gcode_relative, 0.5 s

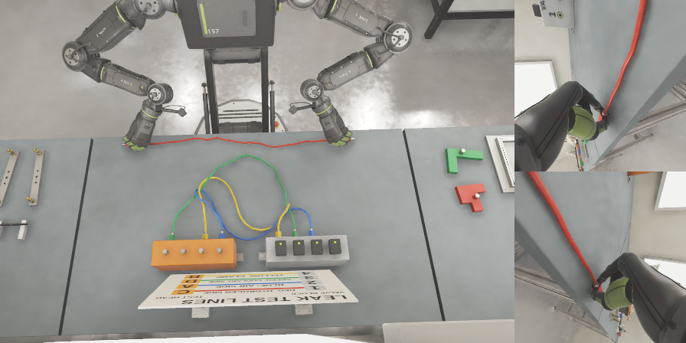R 334 -357 14, -7 -71 -70, 100 -3 -7, 2, tips 16 35 124, 15 61 126, 7 44 66, -10 41 58, -21 40 53. L 347 379 14, -4 71 -71, -100 1 7, 3, tips 15 -34 124, 15 -60 126, 7 -44 69, -9 -40 61, -20 -39 55. Base. Camera 937 59 1140, -39 1 -92, 4 100 -1

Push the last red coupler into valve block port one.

T1 G91 G1 X18.0 Y13.1 Z33.7 A-0.1 B0.0 C4.0 S0.0
T1 M100 (thumb) -0.6 -2.9 2.3
T1 M100 (index) -0.1 2.8 1.9
T1 M100 (middle) 0.1 1.1 -2.9
T1 M100 (ring) -0.9 1.3 -2.5
T1 M100 (little) -0.6 1.6 -2.1
T2 G91 G1 X17.9 Y-5.5 Z34.1 A0.1 B-0.1 C-4.0 S0.0
T2 M100 (thumb) 0.5 3.2 2.0
T2 M100 (index) -0.5 -3.5 2.1
T2 M100 (middle) 0.1 -0.2 -4.1
T2 M100 (ring) -0.4 -0.8 -2.7
T2 M100 (little) -0.2 -1.0 -2.0
